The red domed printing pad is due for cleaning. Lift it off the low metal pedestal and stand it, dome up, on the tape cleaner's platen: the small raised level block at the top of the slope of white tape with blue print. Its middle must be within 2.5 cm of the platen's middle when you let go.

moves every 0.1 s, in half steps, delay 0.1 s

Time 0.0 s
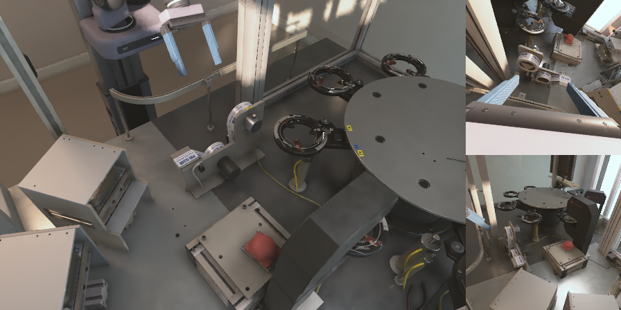C551 R481642450534576445430481431128e403542517

hold
R509494473500498496500
R521484433501498487500
R531478407501496481500
R534478399499496480500
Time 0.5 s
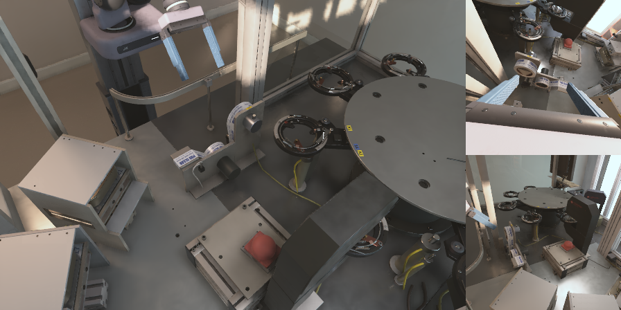C551 R485639438541574446430488429128e407543513

R535482402497498480500
R539484404496498479500
R540486402496498479500
R540488402495500481500
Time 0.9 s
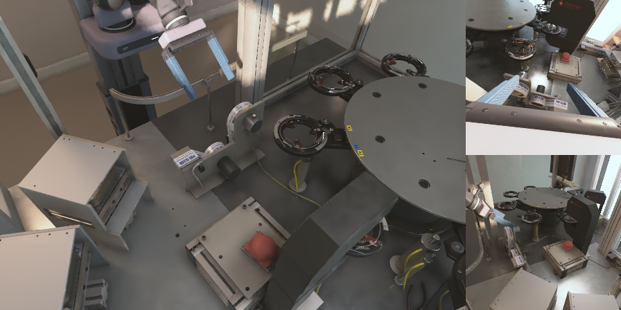C551 R494637417553566446430497428128e416545501

R540492402493502480500
R540496400493504480500
R539500399493504480500
R540504400492504482500
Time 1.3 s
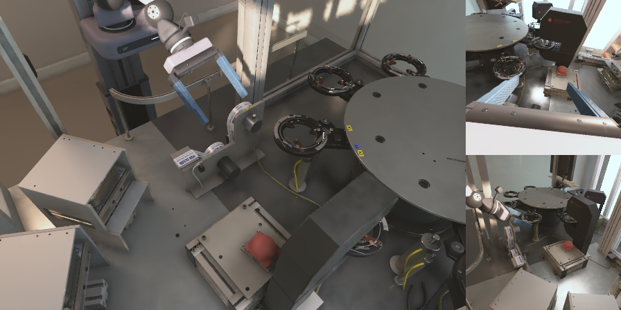C551 R503637395560556443429504430128e424553485

R540506402492506482500
R541508402492506482500
R541508402494506483500
R541510402494506483500
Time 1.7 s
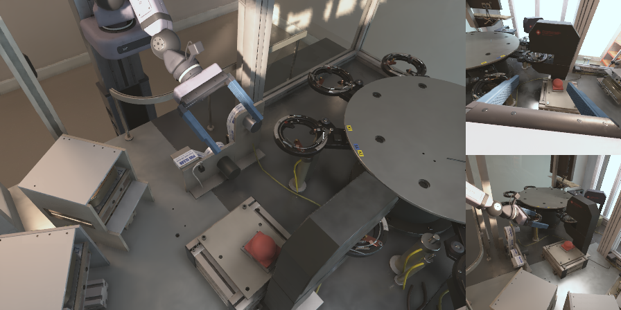C551 R511639376564546438427510432128e430562474

R544510406494506483500
R544510406496504483500
R541510413495504485500
R533510423495506485500
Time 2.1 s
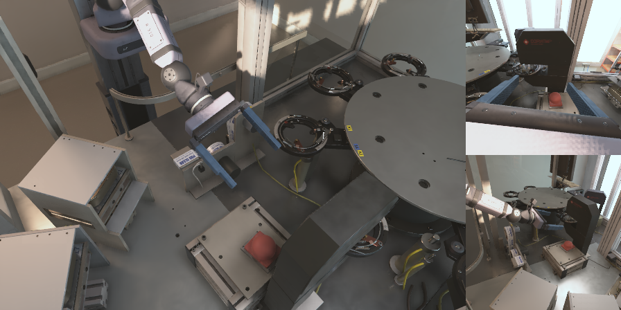C551 R521641353567535434427517434128e437586459

R529508434494506487500
R518504462
R508500486
hold
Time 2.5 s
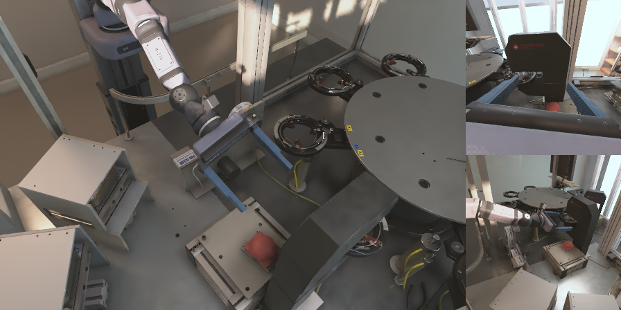C551 R525643344567530432426520436128e439599455

R502500501
hold
hold
hold
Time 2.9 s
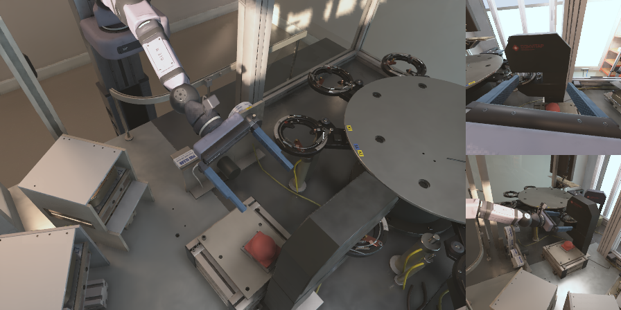C551 R525642344567530432426520436128e439600454

R502506501e500508500
R502520501e500520500
R500534500e500532500
R500542500e500540500
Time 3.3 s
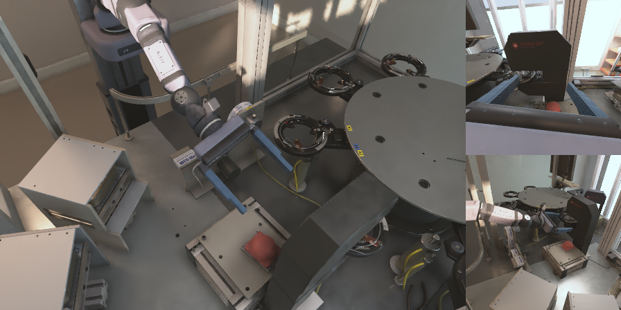C551 R525647344567530432426520436128e440604454

R500552500e501548498
R500548500e500546500
R500542500e500542500
R500542500e500544500
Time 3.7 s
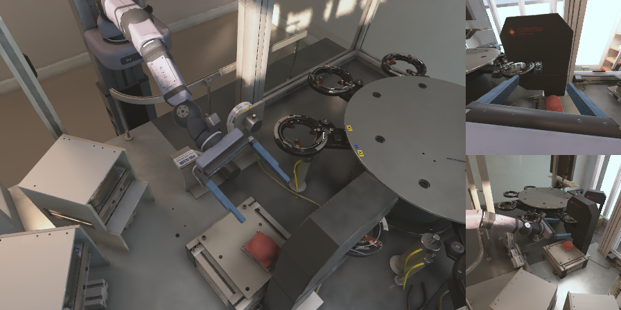C551 R525656344567530432426520436128e440612454

R500546500e500546500
R500544500e500544500
R500544500e500544500
R500542500e500544500
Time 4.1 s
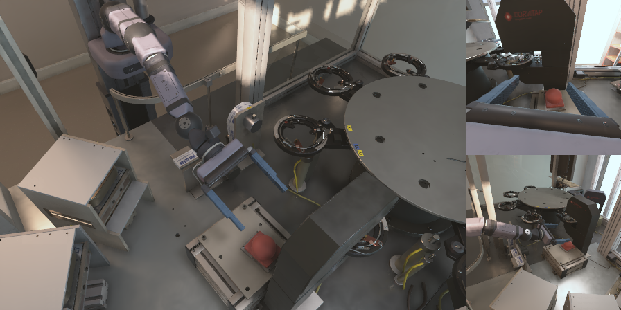C551 R525666344567530432426520436128e440621454

R500544500e500544500
R500544500e500542500
R500538500e500538500
R500524500e499530502
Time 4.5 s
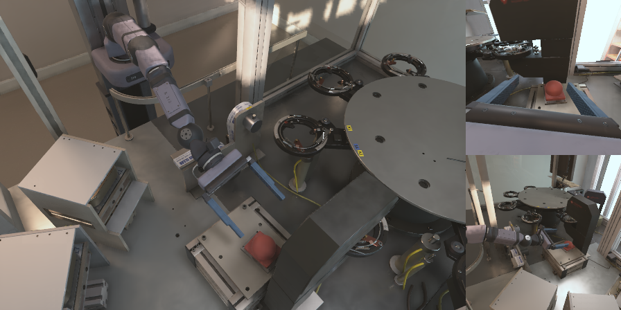C551 R525677344567530432426520436128e440633454

hold
hold
hold
hold
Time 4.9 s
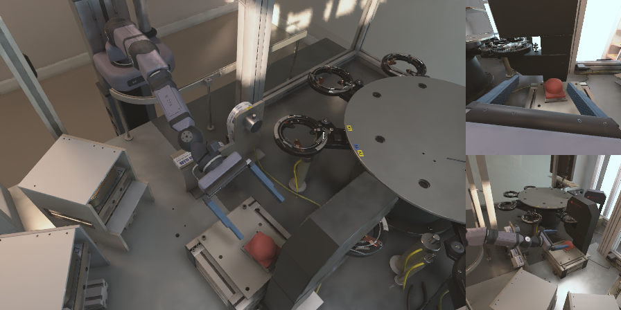C551 R525677344567530432426520436128e439635454

hold
R517522496
R531540493501498498500
R526540493511502489500
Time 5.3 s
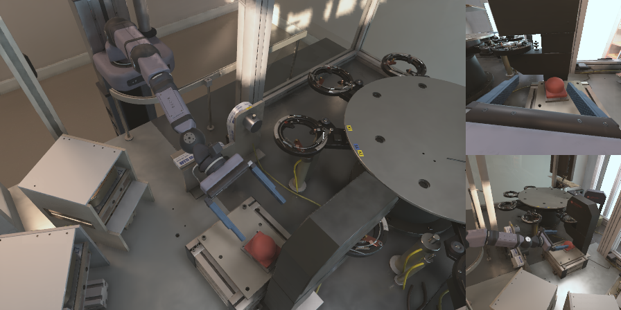C551 R529682343567530432426520435128e441643454

R509522495518508481500
R497510501518508481500
R493518506517506490500
R487522512516504498500
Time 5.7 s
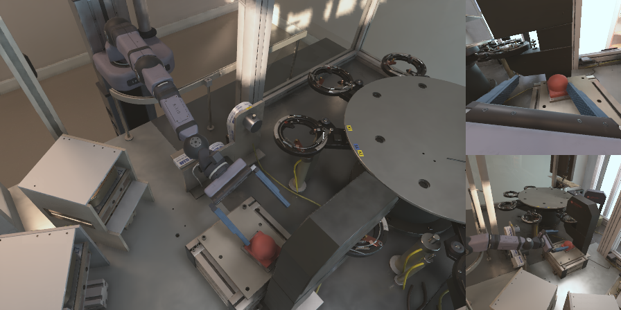C551 R530682342568528432427534441128e441646453

R474524522516502504500
R464526524517502507500
R461526523518504509500
R458526524518504509500
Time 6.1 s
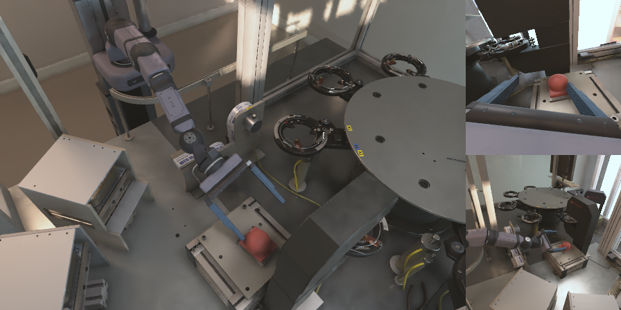C551 R525682346567535434425534443127e439634455

R457526526516504509500
R457528526516504509500
R460526525515502510500
R472520515505498515500
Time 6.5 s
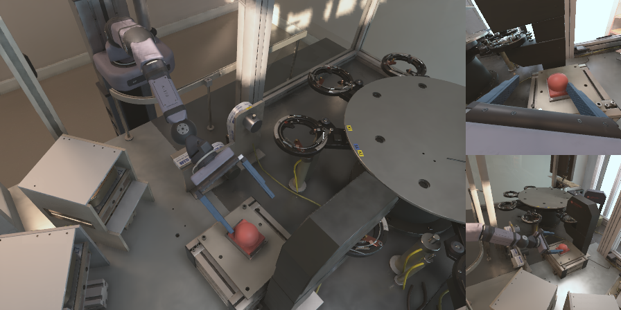C551 R518682351565543437424533444127e436624457

R485508505492492520500
R488484497487490521500
R487458495491490518500
R476468490494490519500
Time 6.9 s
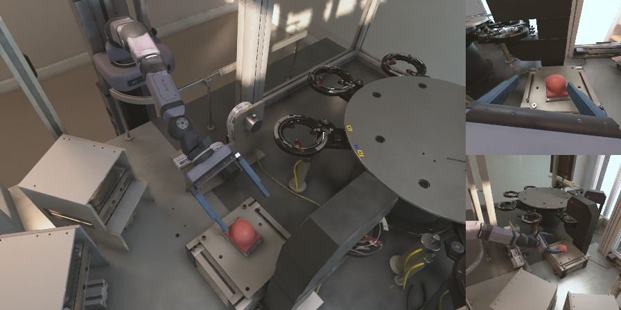C551 R516678351563547438424517437128e435621457

R466496482497488523500
R461516478498488525500
R461516478497490525500
R476508486498494516500
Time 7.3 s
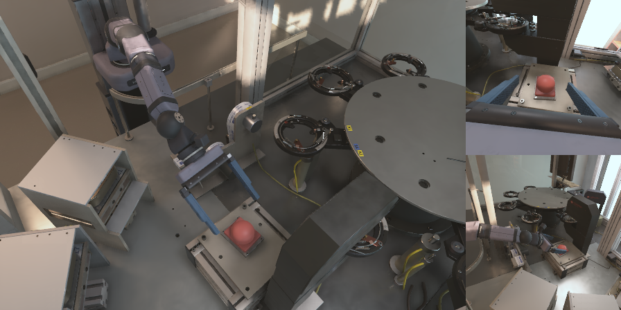C551 R508679346559556442429502430128e433625454

R490502494
hold
hold
R510518496
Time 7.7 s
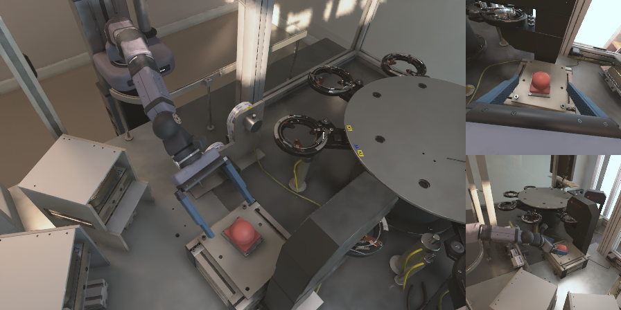C551 R507679345558557442429500429128e432626454

R519538490
R522546487500502500500
R520540487
R515530491
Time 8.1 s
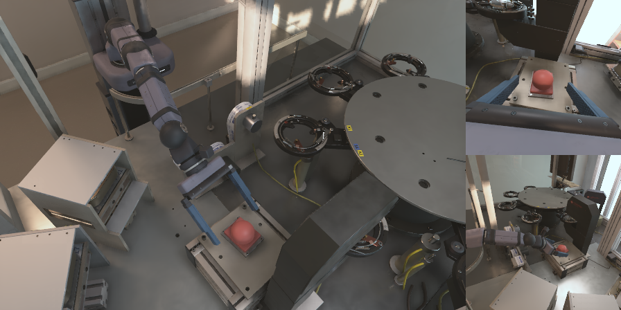C551 R511687343557558442429500430128e434634452

R507522492
R504510495
hold
hold
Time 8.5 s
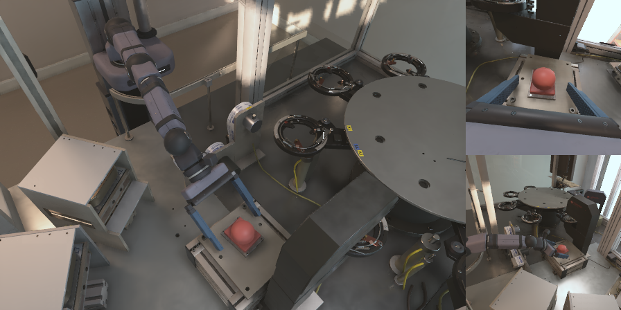C551 R512691342557557442429500430128e436644451

R500500500
hold
R500500500500502500460
R500500500500502500460
R500500500500500500460
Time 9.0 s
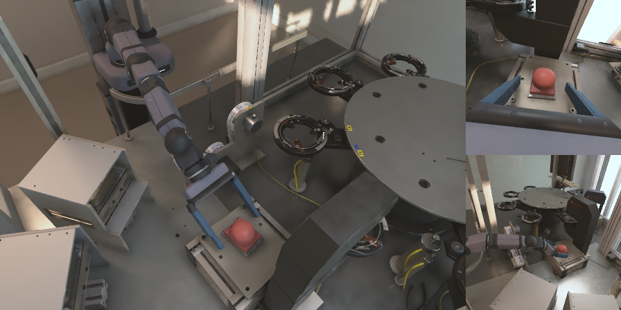C551 R512690342557557441428500430104e436643451

R500502500500500500460
R500502500500500500460
R499502502500500500490
R499496504500498500490
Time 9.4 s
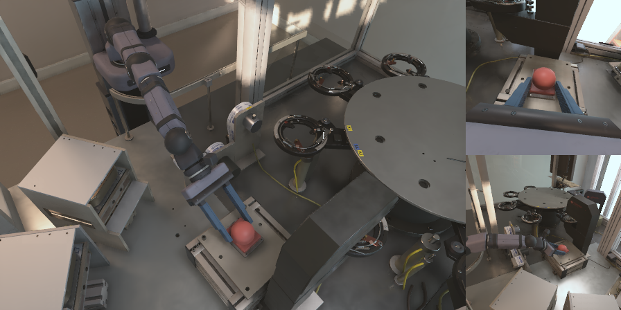C551 R512690342557557441428500431064e436642451

R491474516500492500490
R484448528500486500500
R477436540498484499500
R474456554500486500500
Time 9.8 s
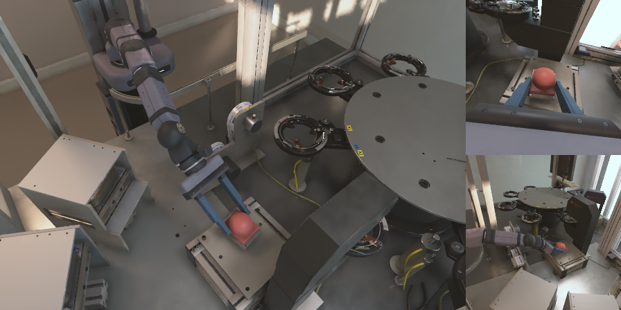C551 R509682348562557446434500424063e432627453

R473474560500490500500
R469480572500490500500
R464478585500488500500
R460476589501486498500
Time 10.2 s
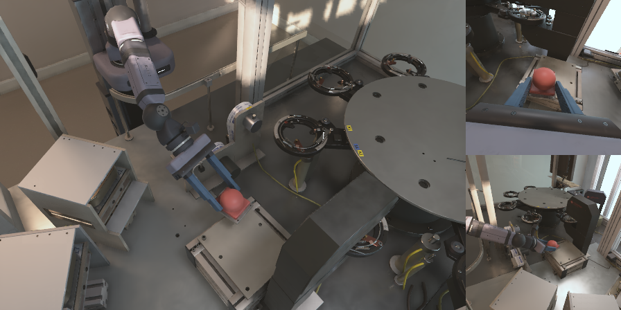C551 R503678361565557450440500420063e428612459

R459478591501486498500
R454482587500484500500
R447486584502480501500
R436492580502476501500
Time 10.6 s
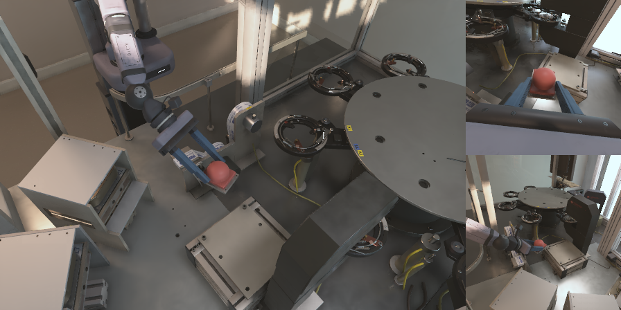C551 R491674383571557459450500413063e418594473

R428498572500472500500
R424502566500470500500
R421506563503470499500
R429516553503474499500
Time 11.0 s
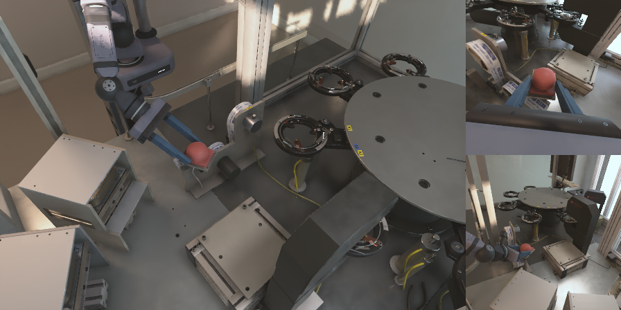C551 R475674398578557475470500405063e409590476

R445528540500482500500
R469526524500490500500
R487512510
hold
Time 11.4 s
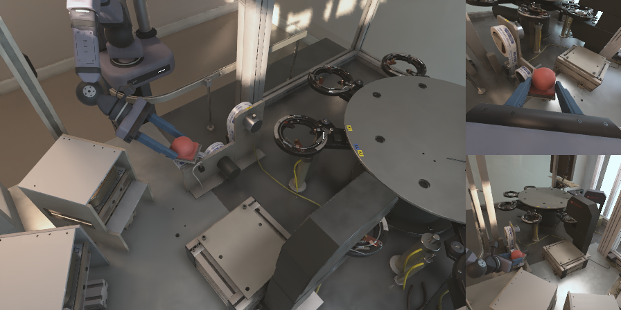C551 R467679403580557482478500402063e405590475

R500500500
hold
R500502500
R500506500
R500510500
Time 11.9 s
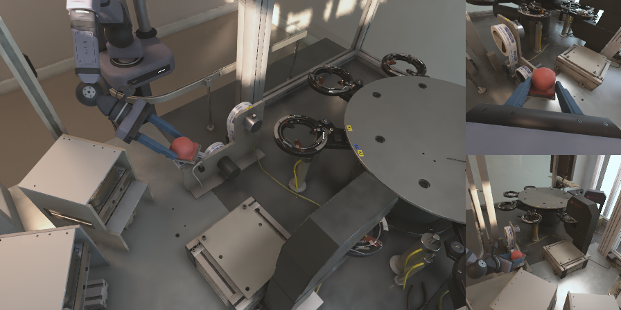C551 R467679403580557482478500402063e405591474

R499510502
R499510502
R498510499
R498510499
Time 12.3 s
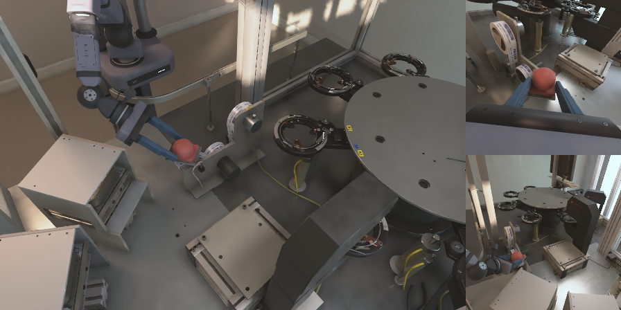C551 R467682403580557482478500402063e405591473

R500498500
hold
hold
hold
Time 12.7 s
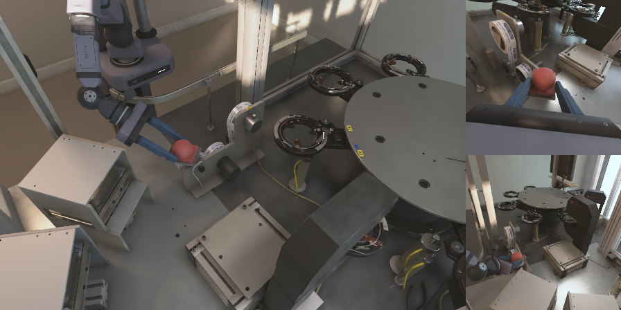C551 R467682403580558482478500402063e405592473

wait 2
R500498500500500500540
R500498500500500500540
R500500500500500500540
R500502500500500500525
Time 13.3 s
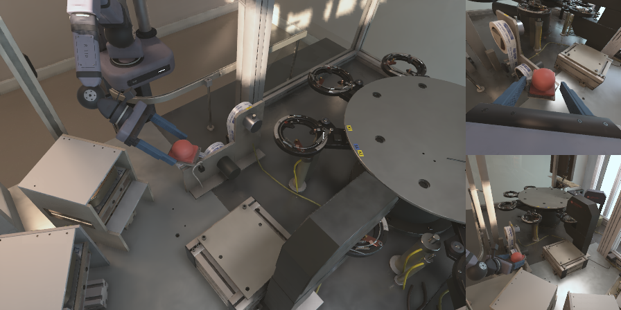C551 R467682403580558482478500402104e405591473

hold
hold
R497488501
R488454504502500505500
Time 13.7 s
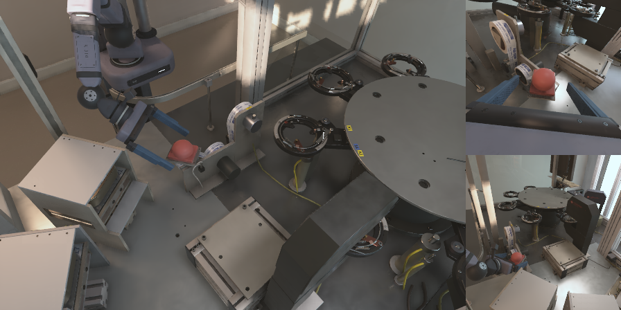C551 R467682403580558482478500402128e405592473

R476420506502502512500
R471408508503502514500
R469410507504504517500
R468412504506504517500
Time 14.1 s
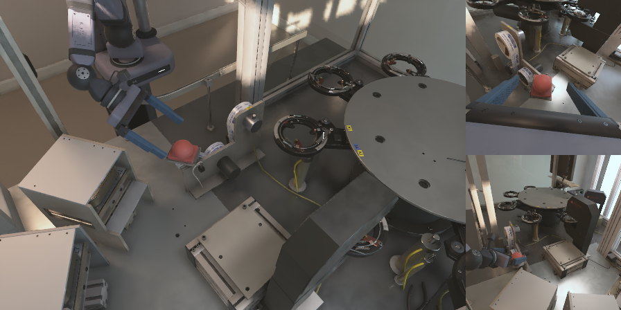C551 R463667404576563482477500403128e404586483

R473422504505504515500
R484458502
R496488500501500503500
hold
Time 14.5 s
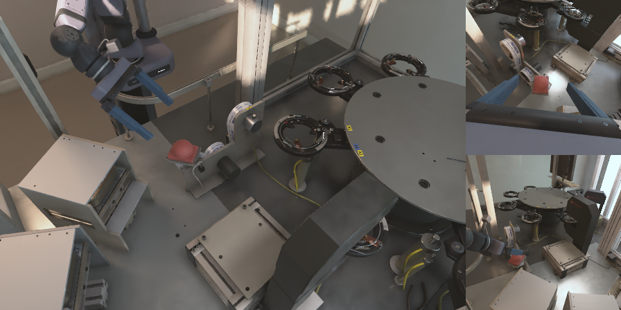C551 R457652405568571482474500403128e404582491

hold
hold
hold
hold
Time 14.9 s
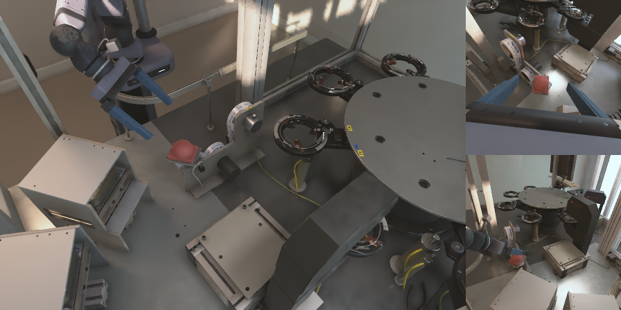C551 R457652405568571482475500403128e404582491

hold
hold
hold
hold
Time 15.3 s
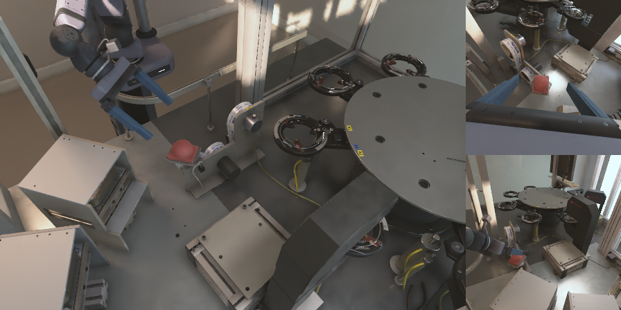C551 R457652405568571482475500403128e404582491

hold
hold
hold
hold
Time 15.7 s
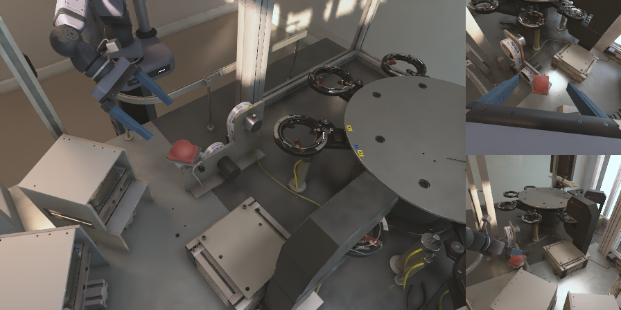C551 R457652405568571482475500403128e404582491

done
